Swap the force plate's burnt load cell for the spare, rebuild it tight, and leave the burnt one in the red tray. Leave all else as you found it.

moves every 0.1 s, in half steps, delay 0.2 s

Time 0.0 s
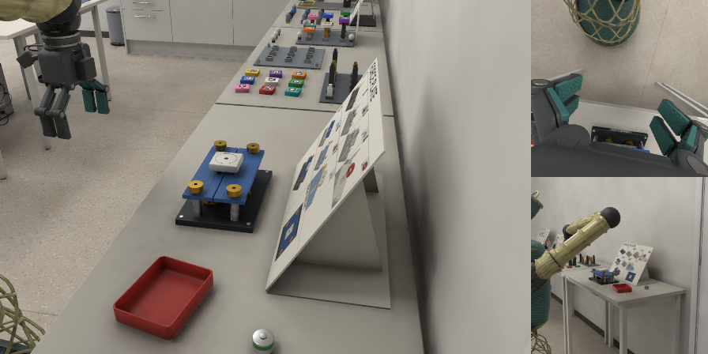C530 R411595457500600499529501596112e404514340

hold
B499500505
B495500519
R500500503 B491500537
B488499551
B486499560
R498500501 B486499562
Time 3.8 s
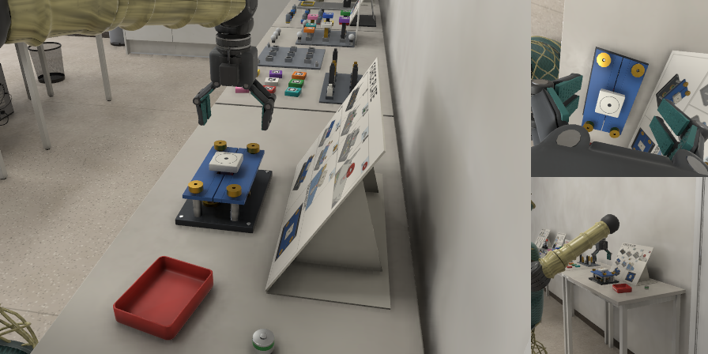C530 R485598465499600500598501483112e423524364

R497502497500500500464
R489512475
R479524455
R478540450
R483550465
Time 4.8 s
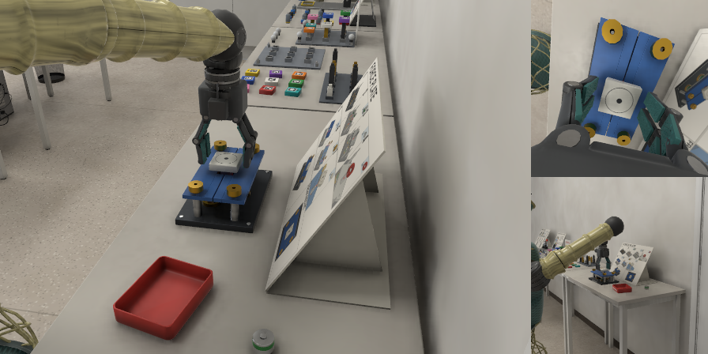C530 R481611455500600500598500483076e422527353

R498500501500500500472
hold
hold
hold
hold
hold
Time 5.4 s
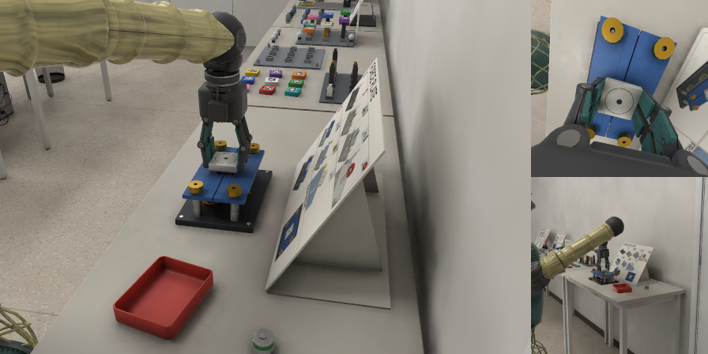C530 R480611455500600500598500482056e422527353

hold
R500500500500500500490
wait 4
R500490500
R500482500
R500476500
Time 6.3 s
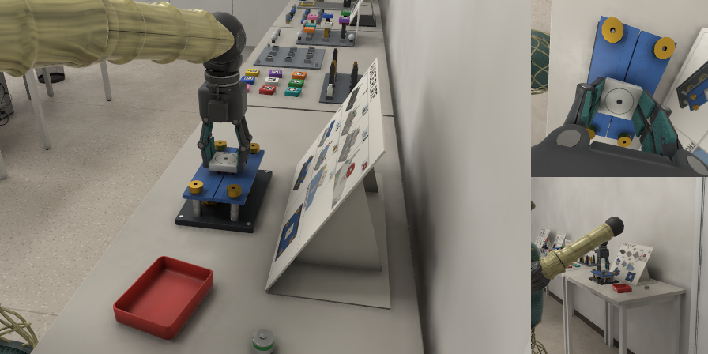C530 R480611455500600500598500482055e422527353

R498476501
R498488501
hold
hold
hold
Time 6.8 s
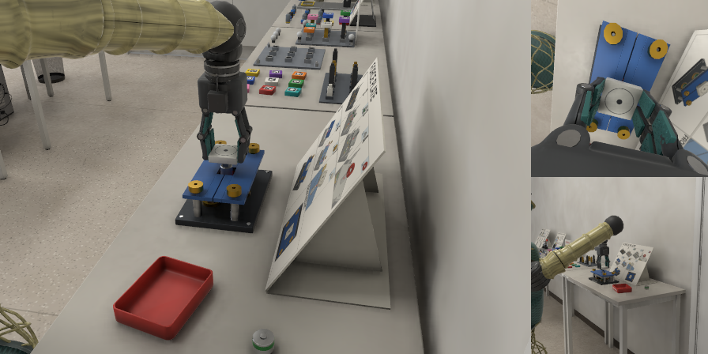C530 R481607455500600500598500482055e421525353

hold
hold
R500498503
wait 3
R510492536
R523486575
R531492600
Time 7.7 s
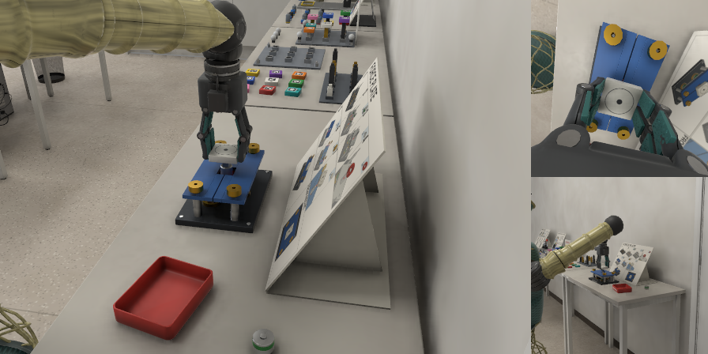C530 R481607455500600500598500482055e422525353

R532500604
R534500603
R532504602
R526530588
R521560567
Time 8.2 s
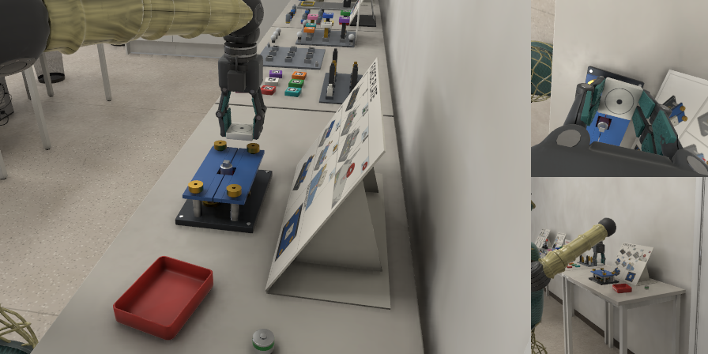C530 R489605480499600500598501482055e427530379

R513584534
R504594510
R500580500
R500560497e507520502
R500534500e503510503
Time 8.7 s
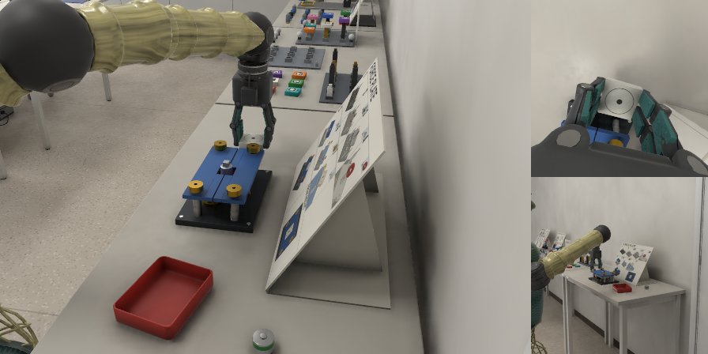C530 R493622495500600500598500482055e432542394

R498518501
hold
R500502497
hold
hold
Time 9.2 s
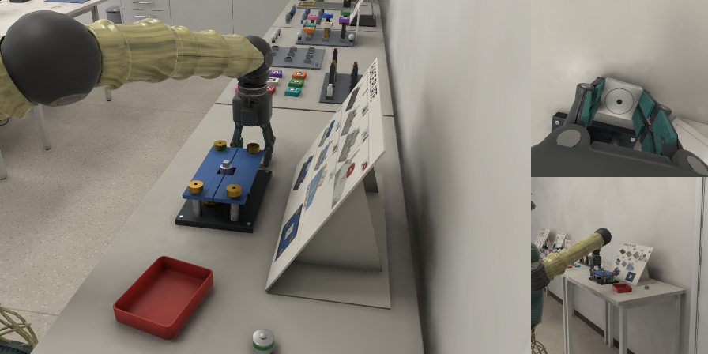C530 R493631495500600500598500483055e433545395

R500502500500500500521
hold
hold
hold
hold
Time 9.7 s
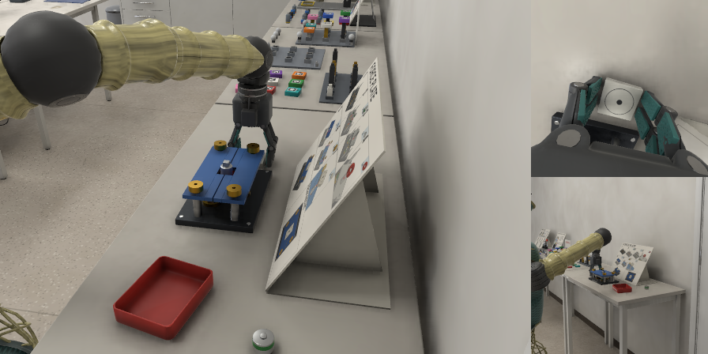C530 R493631495500600500598500483077e433545394

hold
R500480500
R500460500500508500465
R500452500500544500500
R498456501500580500500
R500456500500596500500
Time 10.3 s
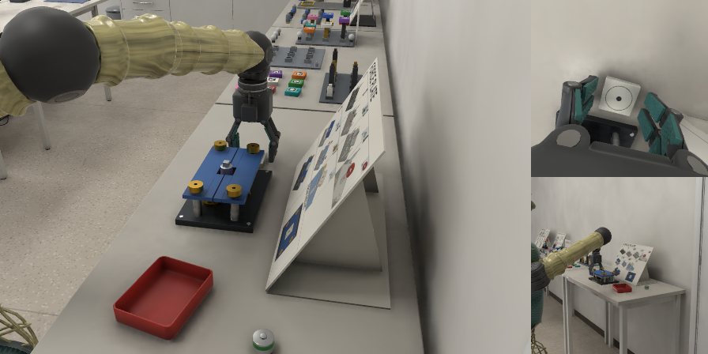C530 R493627495500600500598500480075e432543394

R500456500500600500500e476450518
R499456498500602500500e474448522
R499456498501602502500e474452519
R499458493501600502500e472454514
R500462482500600500500e471452509
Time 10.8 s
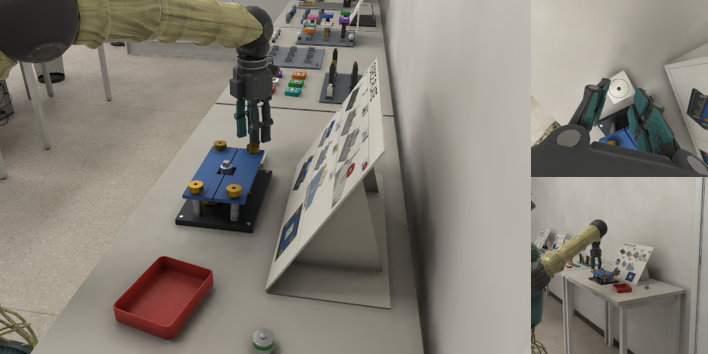C530 R493615494501600500548500412042e426531398

R501472470498602501500e472452501
R500482463500602500500e473454497
R500492457500600500500e472456495
R499496456501600502500e470458496
R499500456501600502500
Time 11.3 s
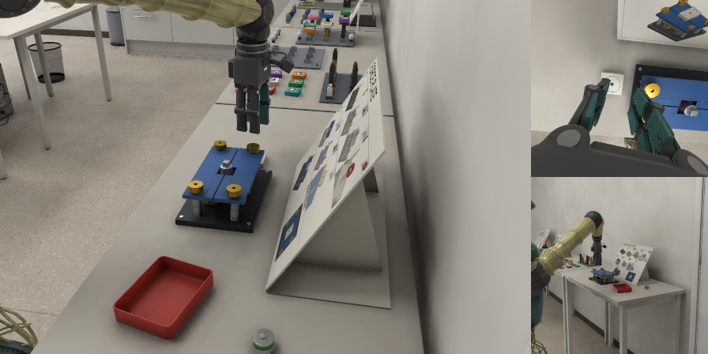C530 R493606489500600500455500411042e419518400

R500506457498600501500
R500516463498602501500
R501524473500594500500
R500530484500558500500e497498508
R500530494500520500478e515514490
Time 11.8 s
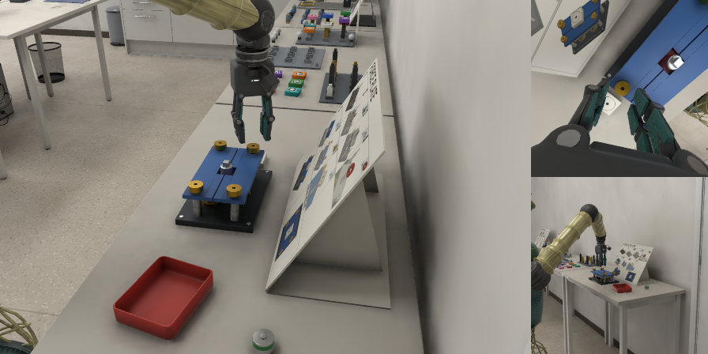C530 R493608477500600500401500486042e411508400

R499520498e515514487
R500506500e506506495
Re500502500
R498498501500500500493
hold
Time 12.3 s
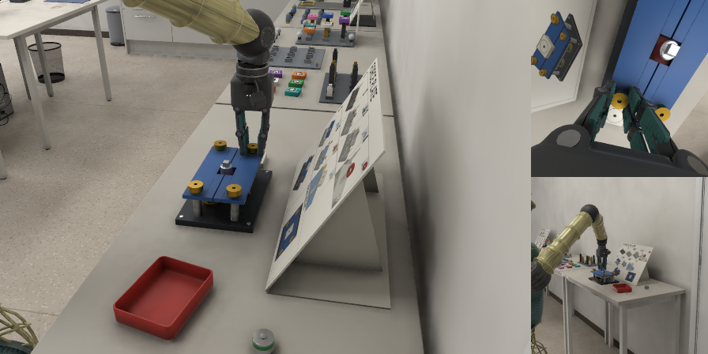C530 R493614475500600501401500512023e412509400

hold
hold
R498498501500452500500e529528457
R498498501499406498500
R497498500500390500500
R498498501501390502500
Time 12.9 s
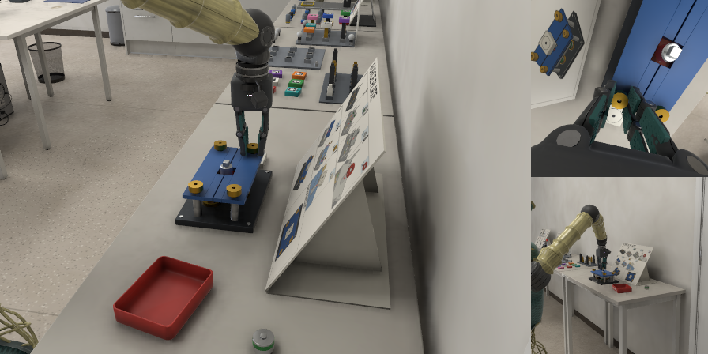C530 R493614475500600500400500499023e414511396

R497498503501390502500
R498498501501388502500
R498498501500388500500
R497498500500392500500
R497498500501398502500e514524480
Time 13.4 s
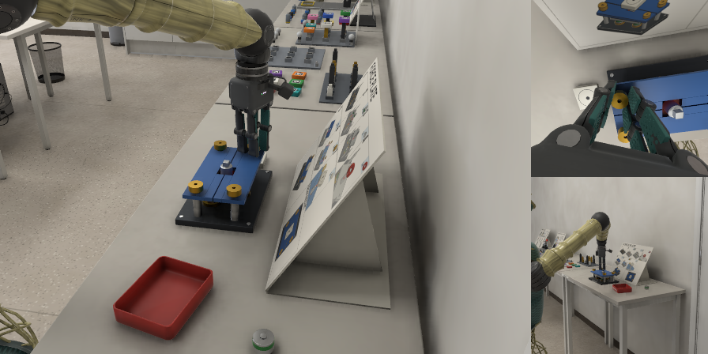C530 R493614475500600499451500413023e422522384

R497498500500404500500
R498498501500402500500
R497498500498396501500
R497496500498394501500e515532484
R497496500500394500500
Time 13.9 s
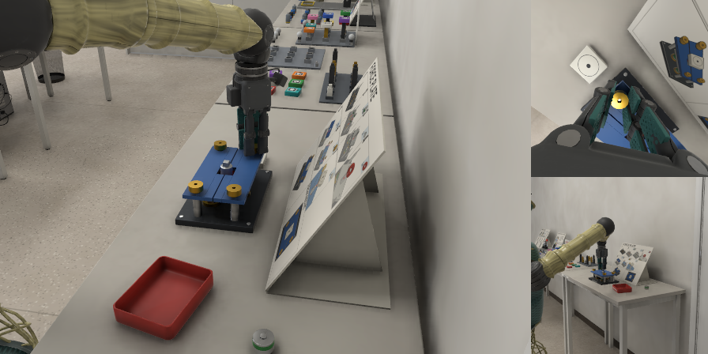C530 R493614475501600500544500410023e427529378

R497496500500394500500
R497496500500396500500
R498496501500396500500
R498496501500396500500
R498496501499396498500
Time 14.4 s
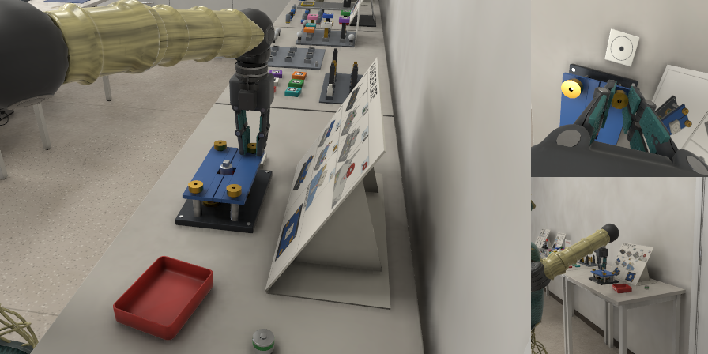C530 R493614475500600500599500489023e431539374

R497496500499396498500
R497496500500394500500
R498496501500394500500
R498496501500396500500
R498496501500396500500
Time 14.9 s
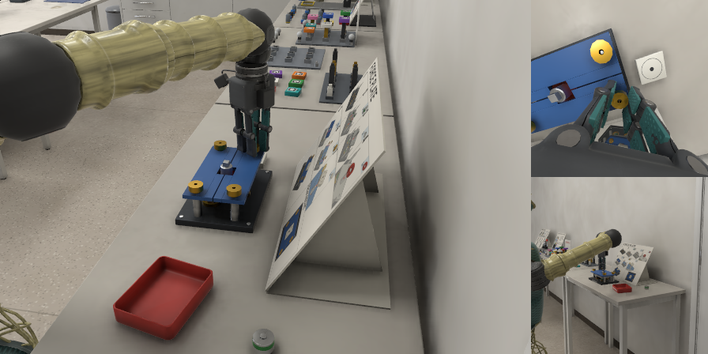C530 R493614475500600500563500577023e434547371

R498496501499396498500
R498496501499396498500
R498496501500400500510
R498496501500440500500e505522496
R498496501500490500500
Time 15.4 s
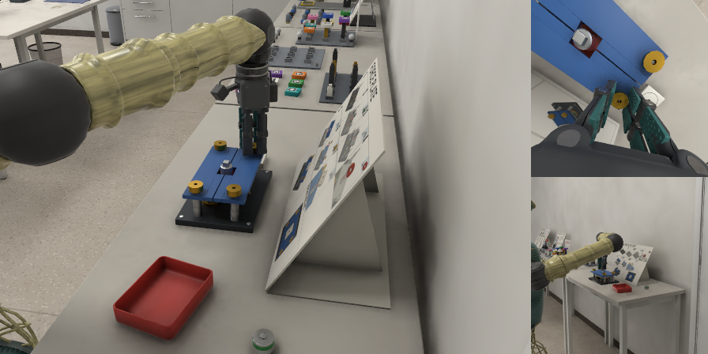C530 R493614475500600500470500595023e436553370

R498502501500542500500e491466505
R500502500500584500500
R497496500500602500500e488458508
R500500500500604500500
R502500499500604500500
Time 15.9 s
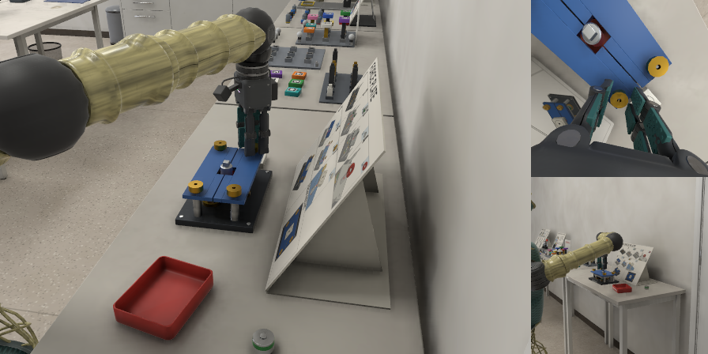C530 R493613475500600500476500597033e435550370

R500498500501604502500
R500500500501604502500
R500500500500602500500
R498500501500602500500
R498498501500604500500
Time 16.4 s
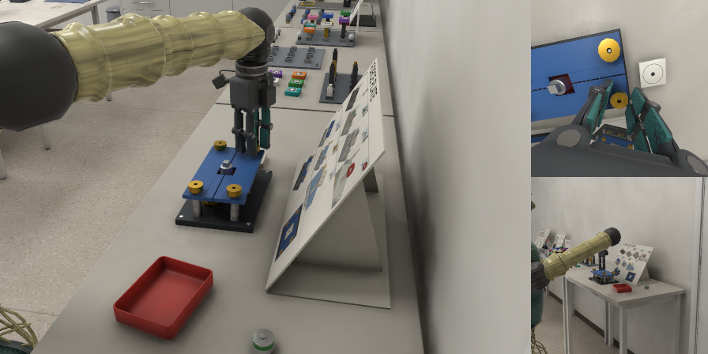C530 R493613475500600500568500573033e433543372

R500498500500604500500
R500500500500604500500e485466513
R499498498500604500500
R500498500502606499500
R500500500502604499500
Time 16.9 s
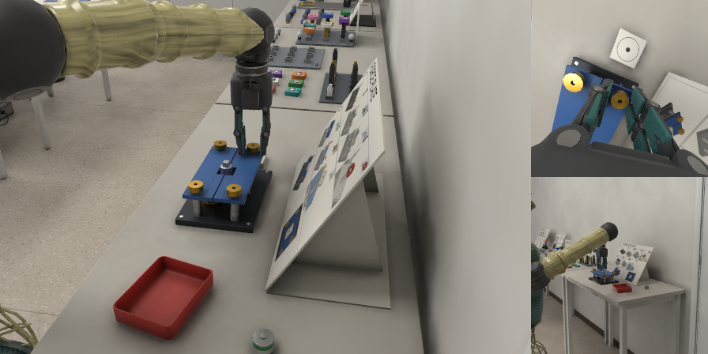C530 R493613475500600499599500484033e429535376

R498500501501598502500
R498498501501594502500
R500498500500598500500
R500498500500604500500
R498500501500608500500
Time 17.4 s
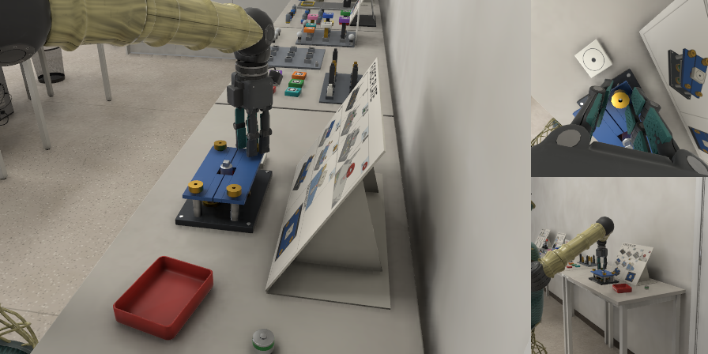C530 R493613475500600500544500410033e426527380

R500500500500608500500
R500500500500608500500
R500498500500610500500
R498498501500608500500
R498498501500602500500
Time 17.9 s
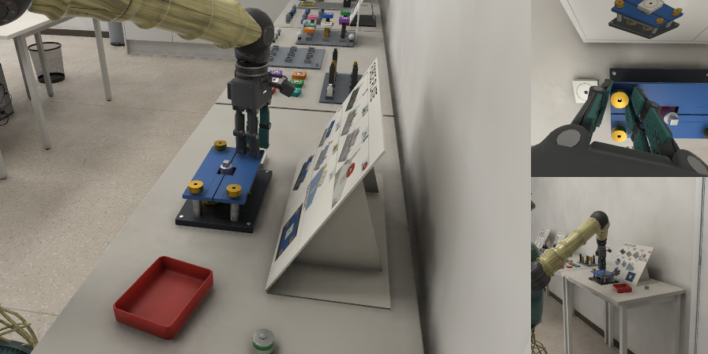C530 R493613475500600500447500415033e420518388

R500498500500568500500
hold
hold
R500500500500500500486
R498500501
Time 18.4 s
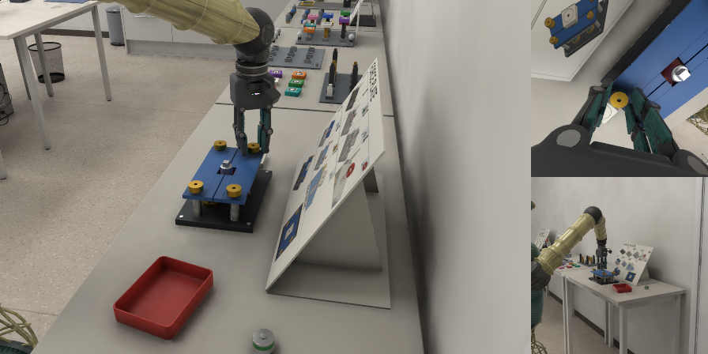C530 R493613475500600500404500472033e415512395

hold
hold
hold
R497500500500498500493
R497500500500498500504
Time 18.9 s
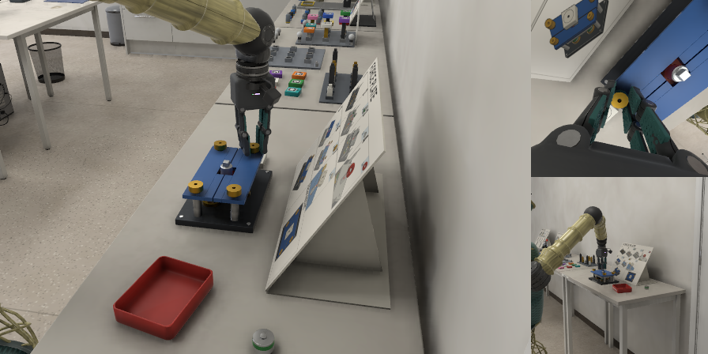C530 R493613475500600500404500472023e415512395

R497500500500500500500
hold
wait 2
R497500500500454500500e524528463
R497500500500406500500
R497500500501390502500
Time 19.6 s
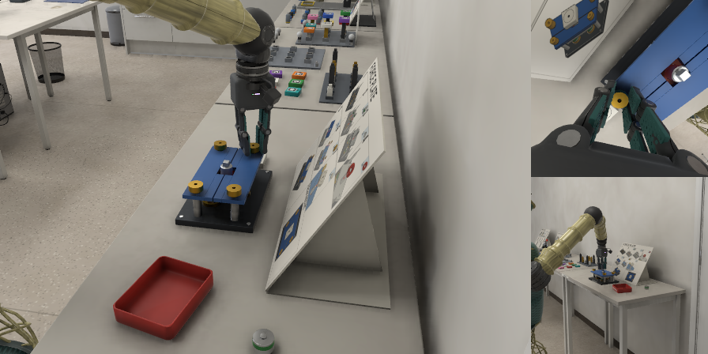C530 R493613475500600499405500467023e415512395

R497500500501390502500
R498500501501390502500
R497498500500390500500
R498498501500396500500
R498498501500402500500e511520485
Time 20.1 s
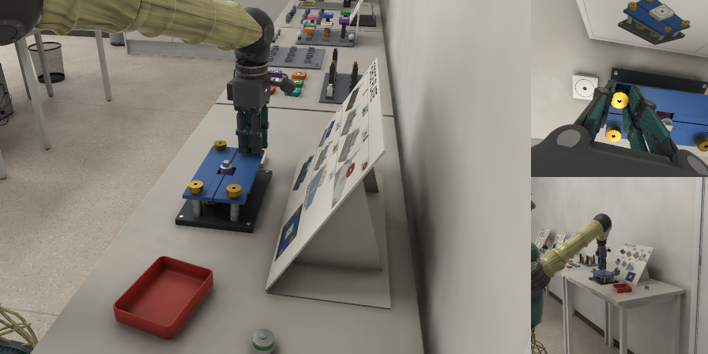C530 R493613475500600500478500402023e423523383

R498498501500402500500
R498498501498396501500
R497498500498392501500
R497498500500394500500
R498498501500396500500
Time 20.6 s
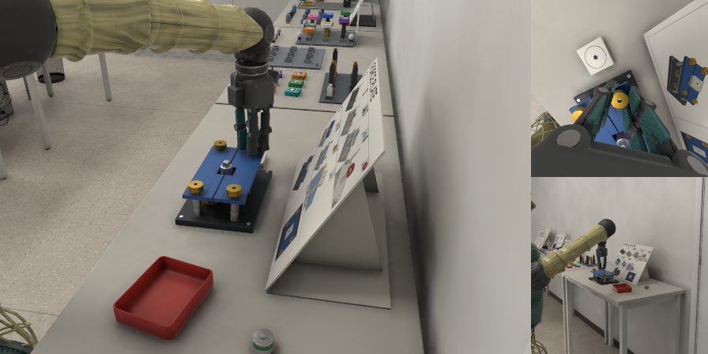C530 R493613475500600499568499427023e427531378

R498498501500394500500e512528487
R498498501500394500500
R498498501500396500500
R498498501500396500500
R498498501500396500500
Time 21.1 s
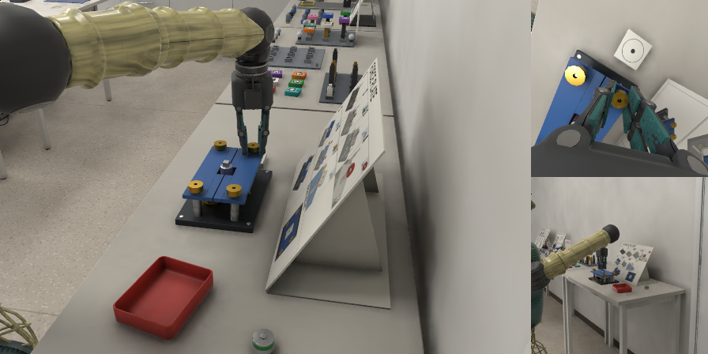C530 R493613475500600500598500518023e431539373

R498498501500396500500
R498498501500396500500
R498498501500396500500
R498498501500394500500
R498498501500394500500
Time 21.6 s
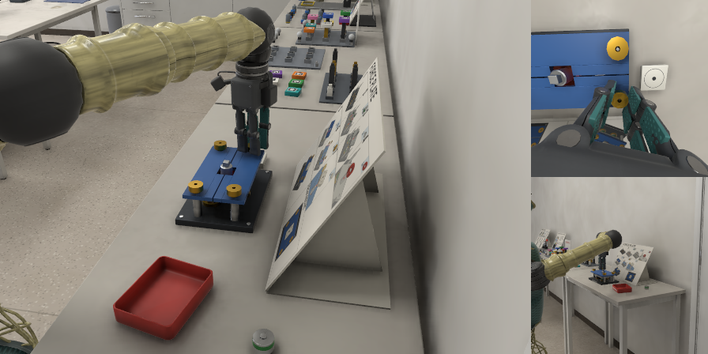C530 R493613475500600500539500592023e434547371

R498498501499396498500
R498498501499402498510
R498498501500440500500e505526493
R498498501500490500500
R500502500500544500500e491468505
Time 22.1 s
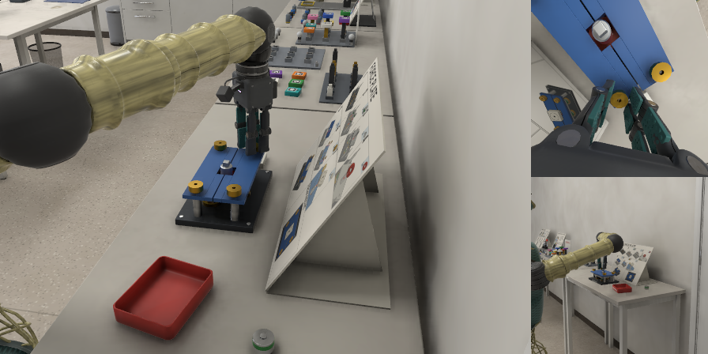C530 R493613475500600500449500586034e436554370

R498500501500584500500e485448507
R497496500500600500500
R502500499500602500500
R502500499501604502500
R498498501501604502500
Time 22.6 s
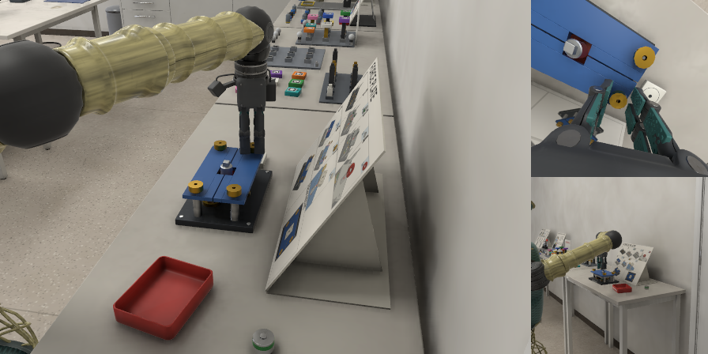C530 R493613475500600500506500600033e434548371

R500498500500604500500
R502500499500604500500e488466510
R500500500500604500500
R498498501500602500500
R498498501500602500500
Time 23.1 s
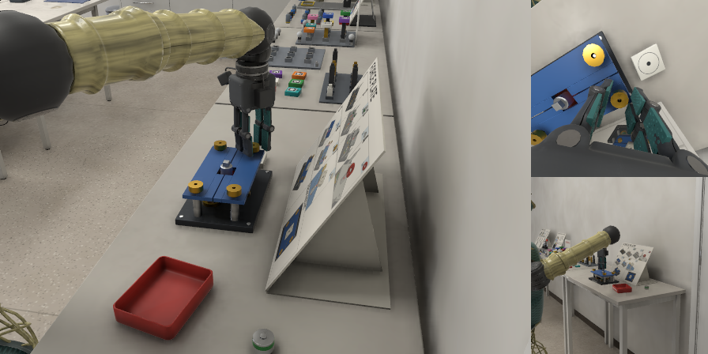C530 R493613475500600500587500550033e432541373

R500500500501604502500
R499500498503606500500
R500500500500606500500e482462519
R498498501500604500500
R498498501500598500500e489476515
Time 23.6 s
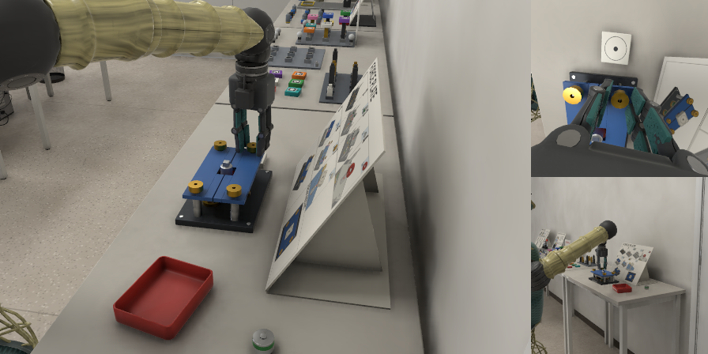C530 R493613475500600500589500455033e429533376

R500498500500594500500
R502500499500598500500
R498498501500604500500
R498498501500608500500
R500498500500608500500
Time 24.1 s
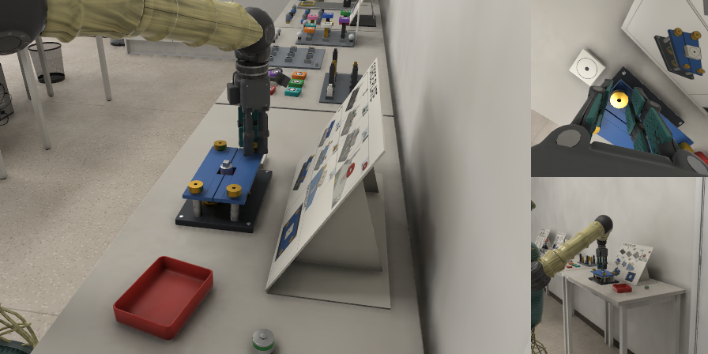C530 R493613475500600500515500401033e425525381

R500500500500608500500
R498500501500608500500
R498500501500608500500e472464540
R500500500500604500500
R500498500500568500500
